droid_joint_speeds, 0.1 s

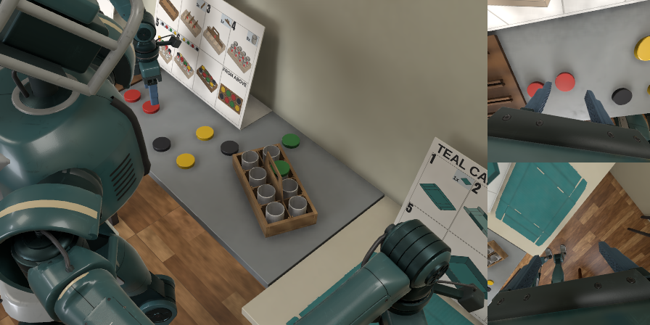R joints 95 54 -75 84 -89 109 -150, 500 -344 343, 0 0 -100, 0 -100 0, 110. L joints 23 117 -89 114 97 -25 8, 124 549 64, 0 0 -100, 25 -97 0, 64. Torso joints 437. Base. Camera 269 -727 1124, 6 68 -73, 100 -8 1

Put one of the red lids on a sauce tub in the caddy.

[0.00, 0.00, 0.00, 0.00, 0.00, 0.00, 0.00, 0.00, -0.01, -0.12, -0.11, -0.13, 0.01, 0.11, -0.06, 0.42, 0.000, 0.000, 0.000, 0.00]
